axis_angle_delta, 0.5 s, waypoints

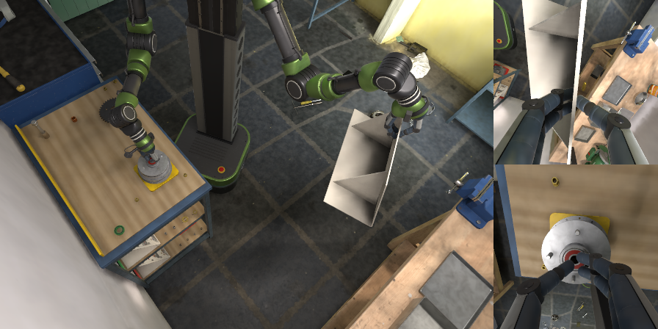R 527 -29 982, 1 5 -100, -34 -94 -5, 3, tips 0 -11 145, 12 10 147, -12 10 146. L 341 781 1379, 2 23 -97, 7 97 23, 0, tips 0 6 145, 12 -8 146, -12 -7 146. Base. Camera 1005 461 2176, -44 -9 -89, -33 94 7

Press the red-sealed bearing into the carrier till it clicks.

right position: -0.3 0.1 -0.1; rotation: 0.05 -0.99 -0.15 0.2; gripper: 0.4; thumb: 0.0 -0.1 0.0; index: 0.0 0.0 0.0; middle: 0.0 0.0 0.0
left position: 0.0 0.0 0.2; thumb: 0.0 -2.2 -1.2; index: 0.0 2.0 -1.1; middle: 0.0 2.3 -1.3
base: 0.0 0.0 0.0
